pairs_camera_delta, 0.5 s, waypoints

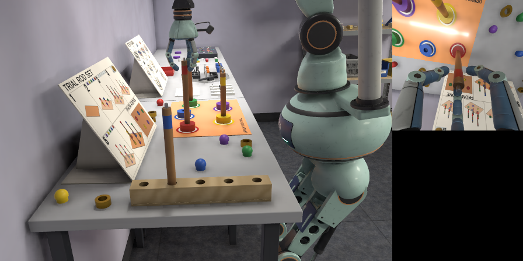R -37 -217 1156, 3 93 35, -34 34 -88, 39, tips 0 -27 146, 24 14 146, -24 14 146. Base. Camera 433, -4 -93 -35

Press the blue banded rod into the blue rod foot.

position x=-1 y=-50 z=-34 rotation rx=+0.0 ry=+0.0 rz=-0.1 grip=+1 thumb thumb_x=+0 thumb_y=+1 thumb_z=+0 index index_x=+1 index_y=+0 index_z=+0 middle middle_x=+0 middle_y=+0 middle_z=+0
